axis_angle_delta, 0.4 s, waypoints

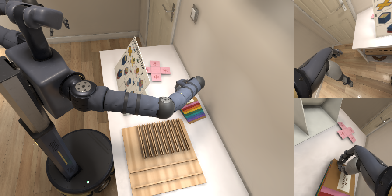R 600 -394 75, 0 0 -100, 43 90 0, 12, tips 15 33 125, 24 59 126, 7 60 126, -10 41 66, -21 39 60. L 317 374 282, 0 0 -100, -100 0 0, 96, tips 15 12 123, 21 -106 124, 4 -106 125, -13 -107 122, -28 -104 102. Base. Camera -168 -729 1002, 50 38 -78, 66 -75 6

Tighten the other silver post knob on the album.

right position: 0.0 0.0 0.0; gripper: 0.2; thumb: 0.0 0.3 0.0; index: 0.0 -0.2 0.0; middle: 0.0 -0.3 0.0; ring: 0.0 -0.1 0.0; little: -0.1 0.0 0.0
left position: 0.0 0.0 0.0
base: 0.0 0.0 0.0
